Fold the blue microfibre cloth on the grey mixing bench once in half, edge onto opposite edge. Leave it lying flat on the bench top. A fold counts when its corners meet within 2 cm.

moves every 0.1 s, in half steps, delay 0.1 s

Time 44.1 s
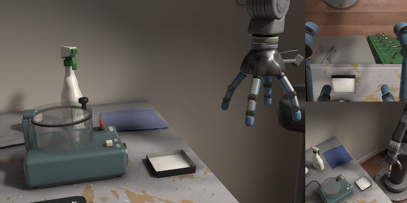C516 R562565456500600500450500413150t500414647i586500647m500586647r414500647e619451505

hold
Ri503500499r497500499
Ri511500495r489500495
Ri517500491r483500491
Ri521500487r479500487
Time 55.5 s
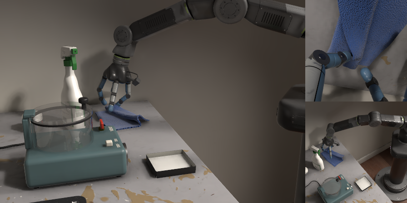C516 R459591562473596500404473490029t500477647i614500629m500522647r386500629e558506533

R561434458508464492500
R573450451507462487500
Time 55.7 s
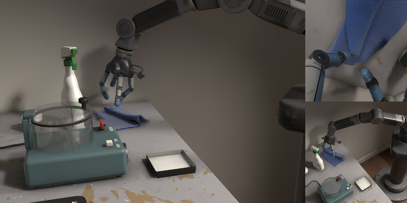C516 R463584559474597500406475479030t500477647i614500629m500523647r386500629e561498531

R584470448507462483500
R587484444507462481500
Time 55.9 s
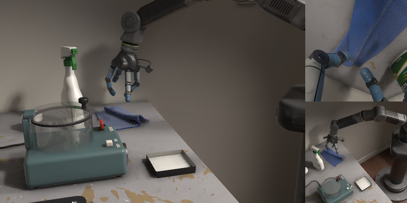C516 R470580555478598499408479468030t500477647i614500629m500523647r386500629e565490528

R590494441507464481500
R587500444507464481500
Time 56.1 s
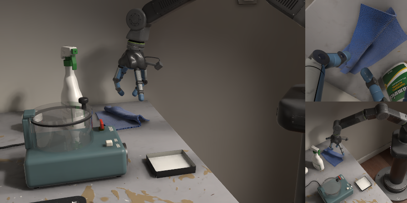C516 R476579551482598499410483459030t500477647i614500629m500523647r386500629e568483525

R573502451506464485500
R553502464507466487500
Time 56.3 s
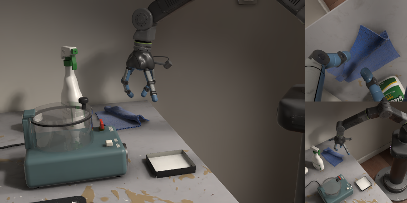C516 R486579545488599500416490447030t500477647i614500629m500523647r386500629e572478523

R530502479504476493500
hold
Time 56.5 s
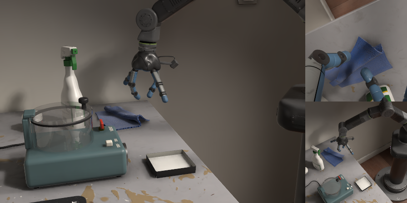C516 R490579542491600501422494438030t500477647i614500629m500523647r386500629e574475521

hold
R500500500501500498500
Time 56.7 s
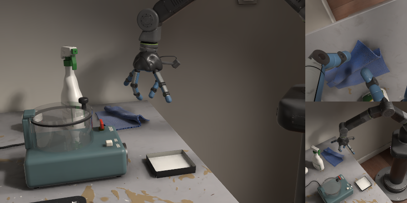C516 R491579541492600501424495436030t500477647i614500629m500523647r386500629e575474521

hold
hold
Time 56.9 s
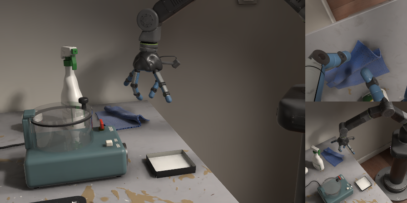C516 R491579541493600501424495436030t500477647i614500629m500523647r386500629e575475521

R493516494498506501500t500501500
R489536487493510502500
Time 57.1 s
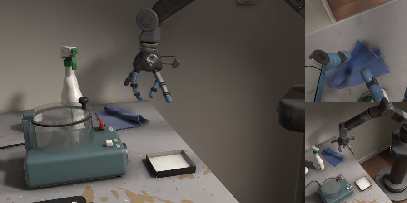C516 R491579541493600501424495436030t500477647i614500629m500523647r386500629e575475521

R484562481488518505500
R484576481486522507500
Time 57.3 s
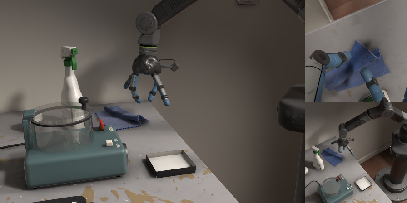C516 R491582540492600500422494438029t500478647i614500629m500523647r386500629e574476521

R487574486488522507500
R494560492491516504500
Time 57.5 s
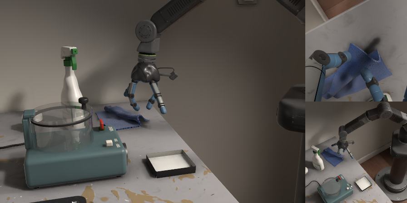C516 R489588538491599496418490443029t500478647i614500629m500523647r386500629e571479522

R499546498495508503500e485520500
R500536500
